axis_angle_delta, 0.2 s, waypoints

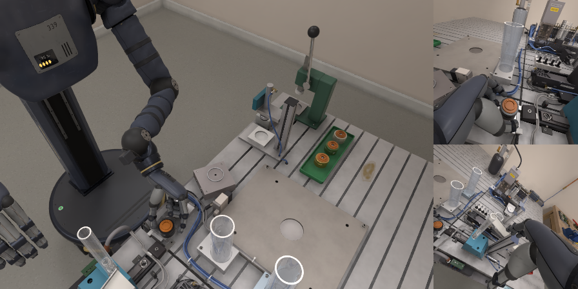R 535 -304 295, 0 0 -100, 100 0 0, 96, tips 15 -12 123, 21 106 124, 4 106 125, -13 107 122, -28 104 102. L 600 -91 25, 35 -61 -71, -86 -50 0, 33, tips 15 -13 125, 15 -79 126, 6 -43 74, -10 -40 66, -22 -39 59. Camera 902 -278 722, -41 51 -76, 78 63 1

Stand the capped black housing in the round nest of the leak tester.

right position: 0.0 0.0 0.0; middle: 0.0 0.0 0.0
left position: 0.0 0.0 0.1; rotation: 0.64 -0.21 -0.74 0.6; gripper: 2.6; thumb: 0.0 -0.5 0.0; index: 0.0 0.7 0.0; middle: 0.0 0.0 0.0; ring: 0.0 0.0 0.0; little: 0.0 0.0 0.0
